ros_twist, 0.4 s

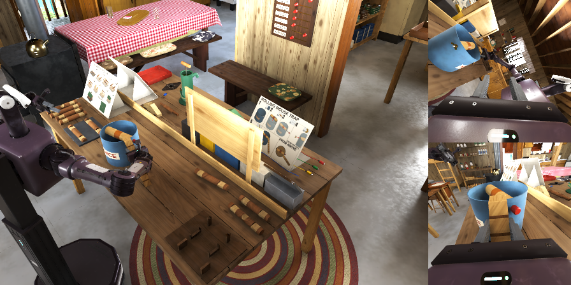R 479 -191 154, 40 88 -26, 91 -41 0, 39. L 402 287 314, 1 -100 0, -48 -1 88, 45. Base. Camera -495 -1329 1339, 66 40 -63, 51 -86 -1

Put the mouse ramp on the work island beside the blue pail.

right_twist: {linear: {x: -0.001, y: 0.000, z: 0.000}, angular: {x: 0.00, y: 0.00, z: -0.01}}
right_gripper: {position: 0.064}
left_twist: {linear: {x: 0.000, y: 0.000, z: 0.000}, angular: {x: 0.00, y: 0.00, z: 0.00}}
left_gripper: {position: 0.045}
cmd_vel: {linear: {x: 0.000, y: 0.000}, angular: {z: 0.000}}
